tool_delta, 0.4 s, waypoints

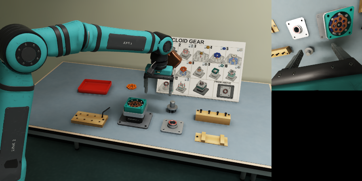R 95 617 1083, 0 100 0, -97 0 26, 97. Camera 749, 0 49 87, 100 1 0

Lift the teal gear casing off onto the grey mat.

R551568490500500500509
